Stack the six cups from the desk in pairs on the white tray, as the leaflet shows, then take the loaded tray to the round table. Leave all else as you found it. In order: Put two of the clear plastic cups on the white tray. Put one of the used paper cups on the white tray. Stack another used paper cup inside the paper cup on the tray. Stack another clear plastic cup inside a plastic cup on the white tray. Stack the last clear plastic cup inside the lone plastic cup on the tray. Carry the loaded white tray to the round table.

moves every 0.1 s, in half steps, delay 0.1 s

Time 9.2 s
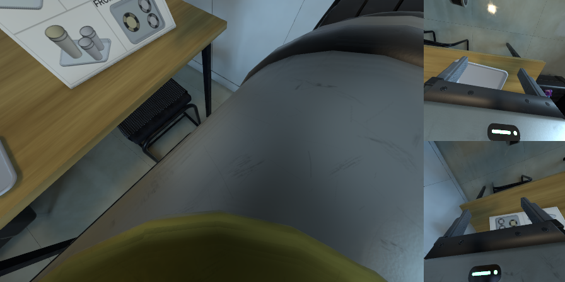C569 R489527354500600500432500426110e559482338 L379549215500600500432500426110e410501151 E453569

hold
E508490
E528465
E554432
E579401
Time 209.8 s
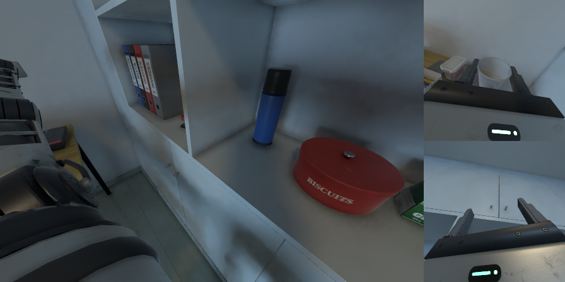C535 R592404174515403517538490408097e583522134 L305523392417513555555500583065e401530314 E538535

R500466500e500466500 L500466500e500464500
R500468500e500468500 L500468500e500468500
R500474500e502474500 L500474500e500476502
R500484500e502482498 L500484500e500486502
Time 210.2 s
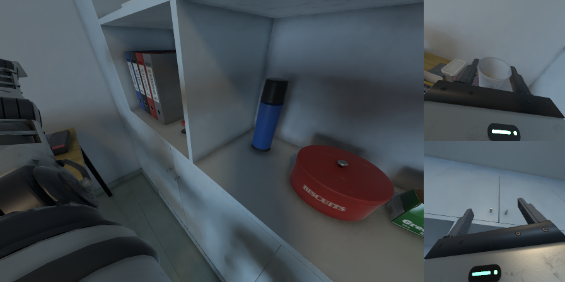C535 R592405174515403517538490408097e583522134 L305523392417513555555500583065e401531314 E538535

R500492500
hold
L500500500
hold
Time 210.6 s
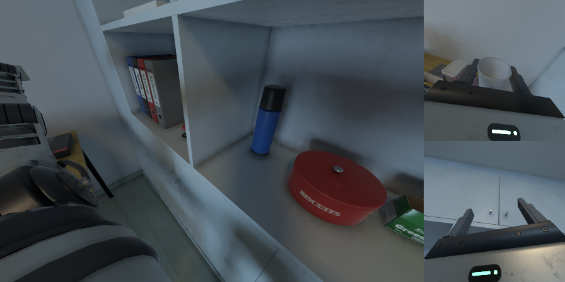C535 R592407174515403517538490408097e583525134 L305526392418514555555500583065e401534314 E538535

hold
hold
B498500500
B495500500
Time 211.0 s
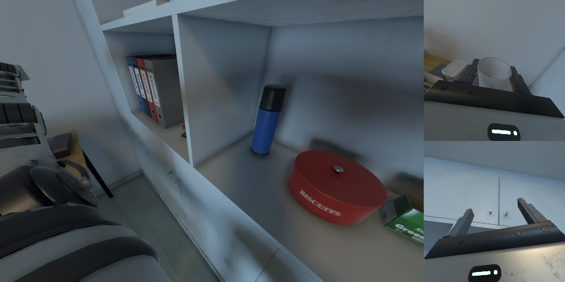C535 R592407174515403517538490408097e583525134 L304526392417513555555500583065e401534314 E538535

B491500500
B487500500
B483500500
B479500500
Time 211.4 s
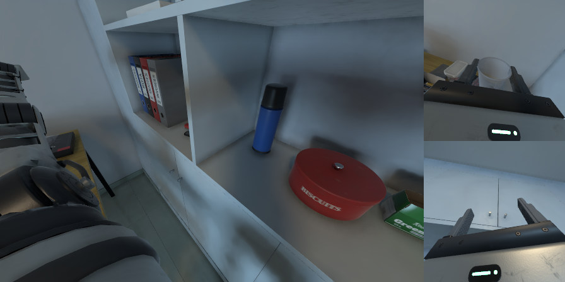C535 R592407174515403517538490408097e583525134 L304526392417513555555500583065e401534314 E538535

B476500500
B473500500
R500500500 B469500501
B466500501
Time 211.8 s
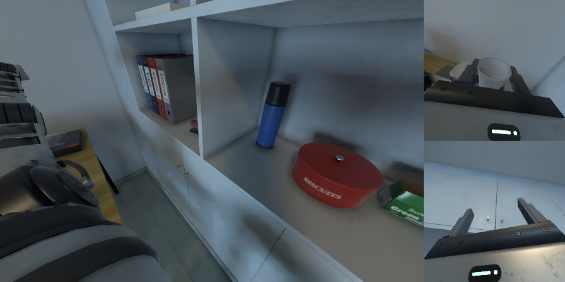C535 R592407174515403517538490408097e583525134 L304526392417513555555500583065e401534313 E538535

B462500500
B459500500
B456500500
B453500500
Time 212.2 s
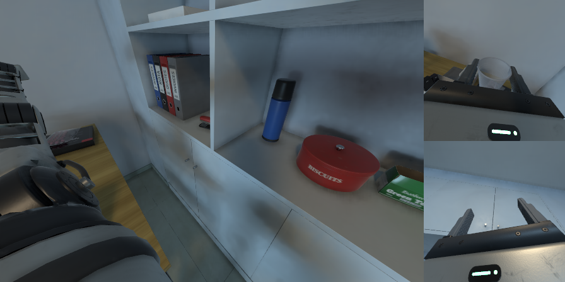C535 R592407174515403517538490408097e583525134 L304526392417513555555500583065e401534314 E538535

B450500500
B447500501
B445500501
B442500500
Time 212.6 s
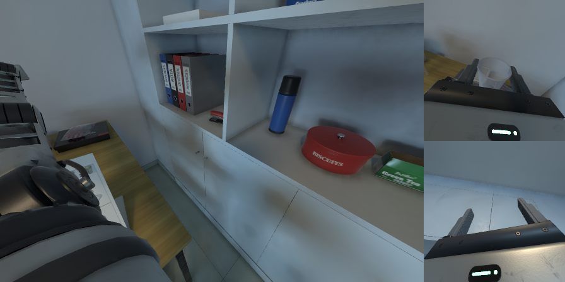C535 R592407174515403517538490408097e583525134 L305526392417513555555500583065e401534314 E538535

B440500500
B438500501
B436500501
B433500500
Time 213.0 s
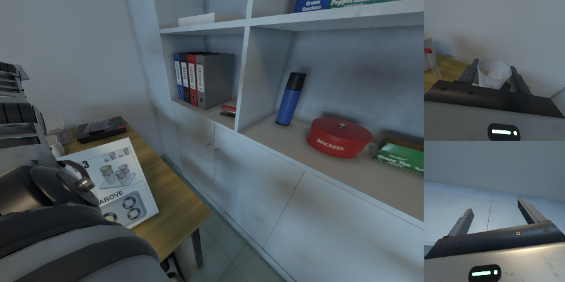C535 R592407174515403517538490408097e583525134 L304526392417513555555500583065e401534314 E538535

B432500500
B431500500
B430500501
B428500501
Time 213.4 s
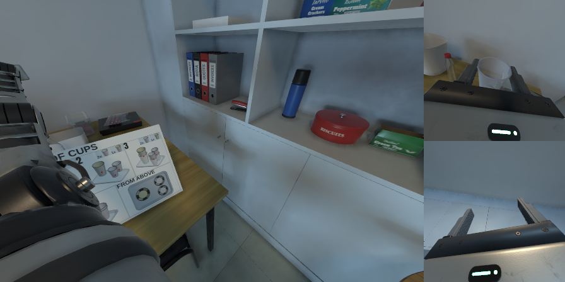C535 R592407174515403517538490408097e583525134 L304526392417513555555500583065e401534314 E538535

B427500501
B426500500
B426500500
B426500500
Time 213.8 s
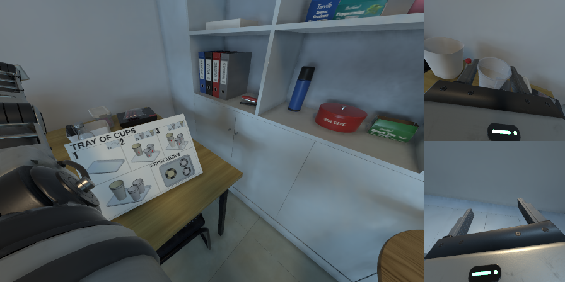C535 R592407174515403517538490408097e583525134 L305526392417513555555500583065e401534314 E538535

B426500501
B426500501
B426500501
B426500500
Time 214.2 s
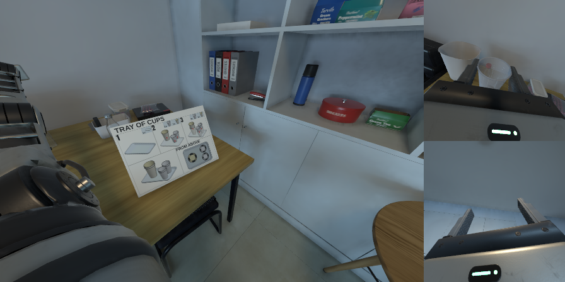C535 R592407174515403517538490408097e583525134 L305526392417513555555500583065e401534314 E538535

B427500500
B428500500
B429500501
B430500501
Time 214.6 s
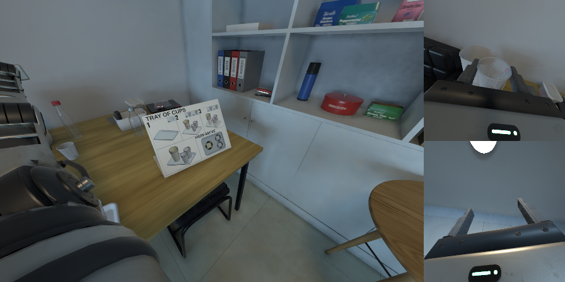C535 R592407174515403517538490408097e583525134 L305526392417513555555500583065e401534314 E538535

B432500500
B434500500
B435500501
B437500501
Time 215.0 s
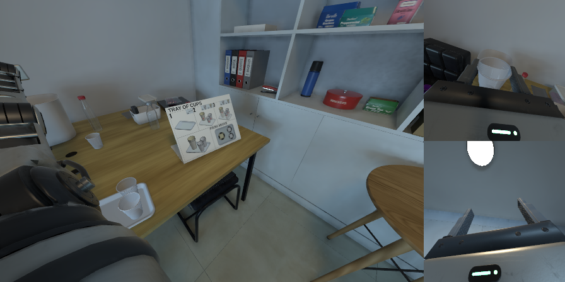C535 R592407174515403517538490408097e583525134 L305526392417513555555500583065e401534314 E538535

B439500500
B441500500
B444500500
B446500501
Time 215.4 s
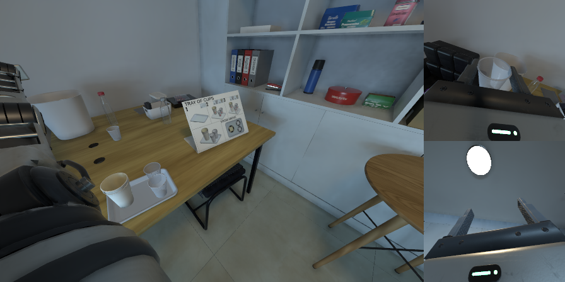C535 R592407174515403517538490408097e583525134 L305526392417513555555500583065e401534314 E538535

B449500501
B452500500
B455500500
B458500500
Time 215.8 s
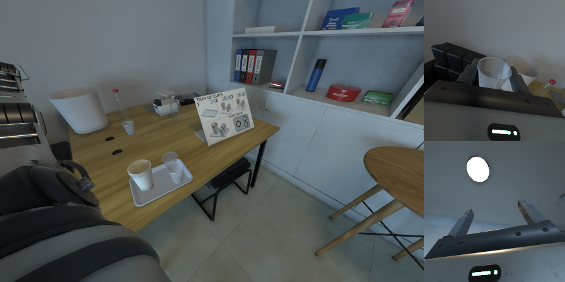C535 R592407174515403517538490408097e583525134 L305526392418513555555500583065e401534314 E538535

B461500500
B465500500
B468500501
B471500501
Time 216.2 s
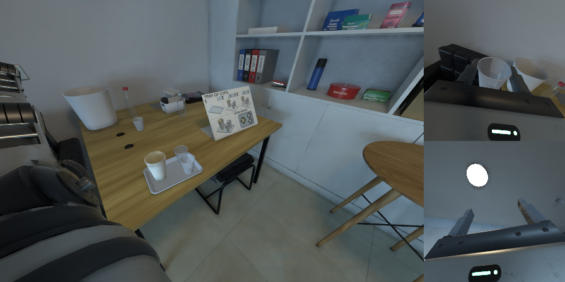C535 R592407174515403517538490408097e583525134 L305526392418513555555500583065e401534314 E538535

B475500500
B479500500
B482500500
B486500500
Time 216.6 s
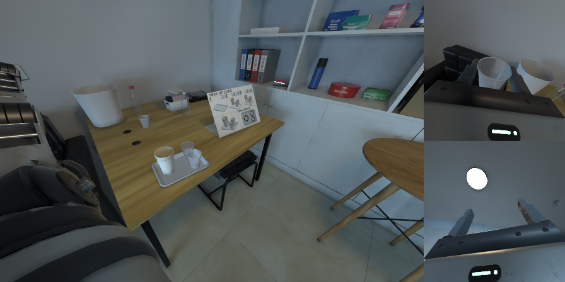C535 R592407174515403517538490408097e583525134 L305526392418513555555500583065e401534314 E538535

B490500500
B494500500
hold
hold
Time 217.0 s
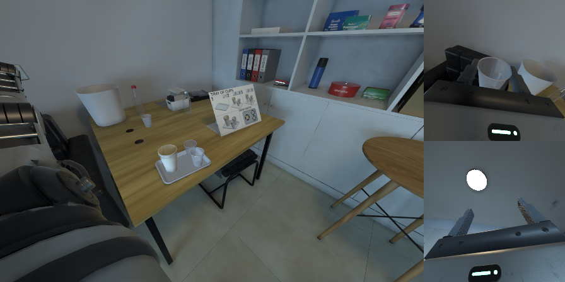C535 R592407174515403517538490408097e583525134 L305526392418513555555500583065e401534314 E538535

hold
L510502508
L520506514500502500500
L534510522500504500500
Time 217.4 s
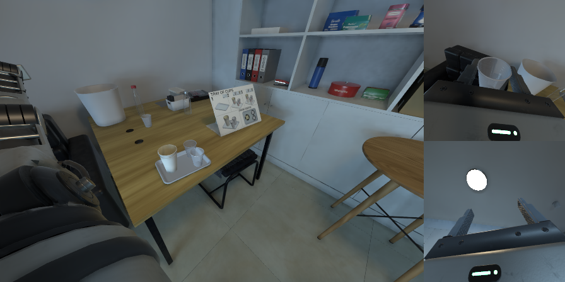C535 R592407174515403517538490408097e583525134 L307526394418513555556500583065e402537314 E538535

L544510529500504500500
L556514535500506500500
L567518537500508500500
L573520539500508500500
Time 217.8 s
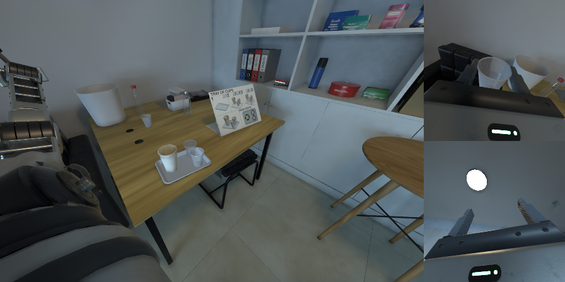C535 R592407174515403517538490408097e583525134 L319529401420514559559500580065e404548315 E538535

L573518541500508500500
L571516539500508500500
L572516535500506500500
L572518531500506500500
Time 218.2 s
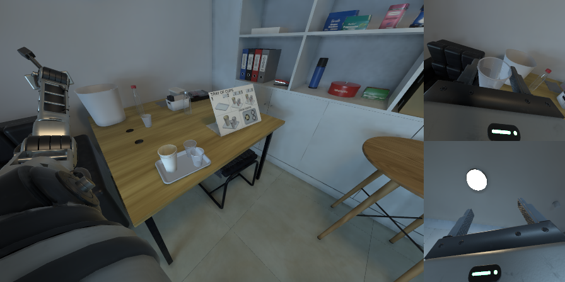C535 R592407174515403517538490408097e583525134 L335533409423514563563500577065e407556316 E538535

L572520527500508500500
L572518527500508500500
L572518529500508500500e522526506
L574516529500508500500
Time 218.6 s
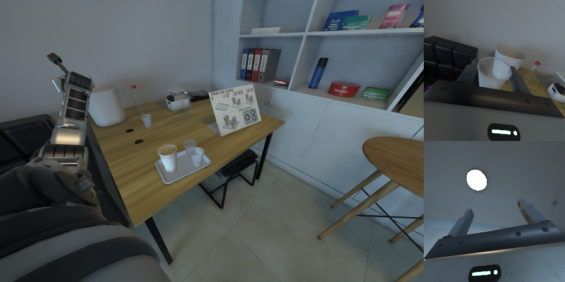C535 R592407174515403517538490408097e583525134 L352538415427513567568500574065e411562317 E538535

L576516527500508500500
L576518523500508500500
L576520519500508500500
L580520515500508500500
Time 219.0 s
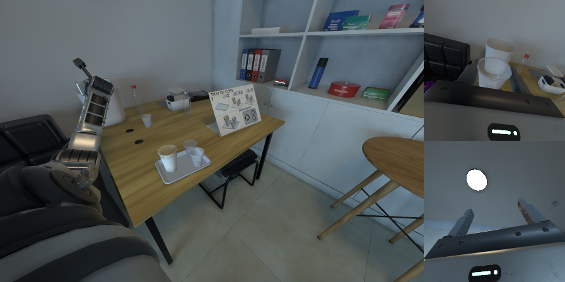C535 R592407174515403517538490408097e583525134 L369542420431513571572500570065e416568318 E538535

L582518513500508500500
L582518509500508500500
L580520505500508500500e528530498
L580520505500508500500
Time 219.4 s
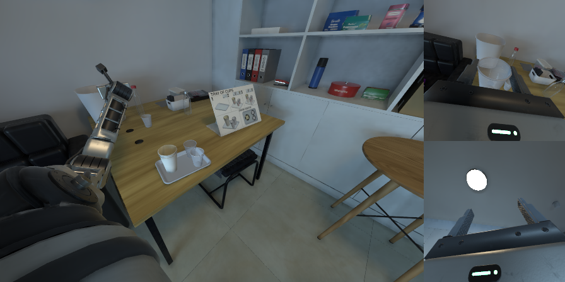C535 R592407174515403517538490408097e583525134 L387546422435513575576500565065e421574317 E538535

L582518505500508500500
L580520503500508500500
L578522501500508500500
L578520499500508500500
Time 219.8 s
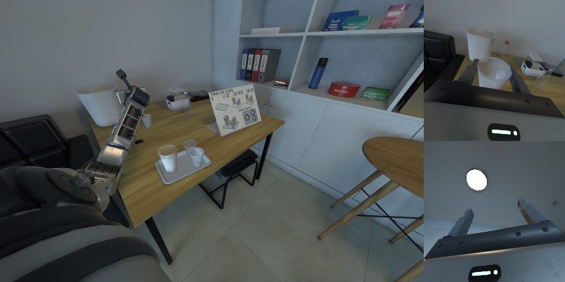C535 R592407174515403517538490408097e583525134 L405550422440513579580500561065e426579317 E538535

L578522497500510500500
L578522493500510500500e528526494
L578522489500508500500
L578520487500508500500
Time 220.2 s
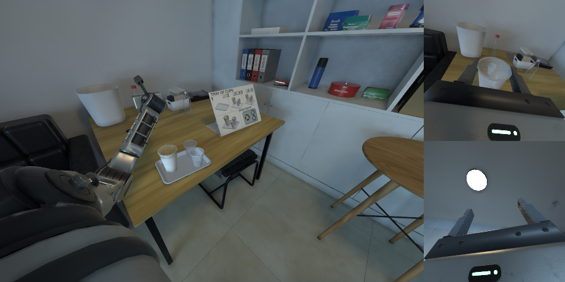C535 R592407174515403517538490408097e583525134 L423555420446513583584500555065e432584316 E538535

L578520487500508500500
L578522483500510500500
L578522479500510500500
L576524475500508500500
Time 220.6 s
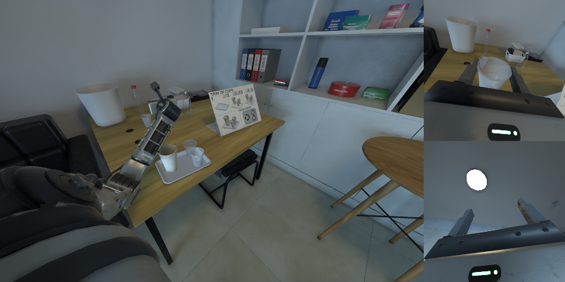C535 R592407174515403517538490408097e583525134 L440560416452513587587500549065e437588313 E538535

L576524473500508500500e530524484
L576522467500510500500
L579520459500510500500
L583520453500510500500
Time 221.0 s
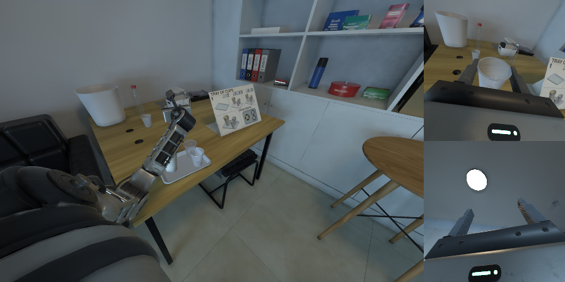C535 R592407174515403517538490408097e583525134 L457564408458513590590500543065e443593309 E538535

L583520449500510500500
L581520449500510500500
L575522453500510500500
L561528461500510500500e522520470
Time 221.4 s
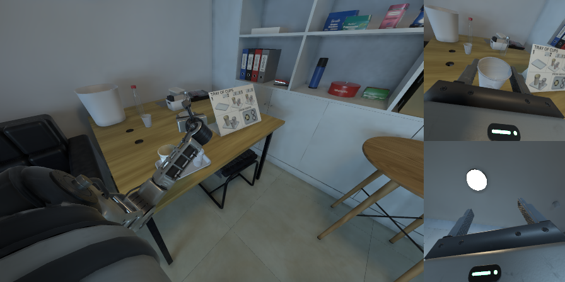C535 R592407174515403517538490408097e583525134 L475569397465513593593500535065e449598304 E538535

L544532469500508500500
L526542480500506500500
L510552492500504500500
L502560498
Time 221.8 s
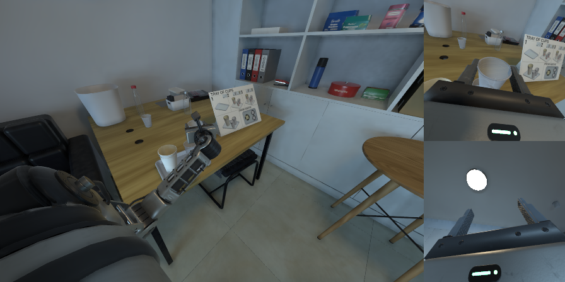C535 R592407174515403517538490408097e583525134 L482578392469513594595500531065e449602297 E538535

L500558500500502500500
L500550500
L500536500
L502518500
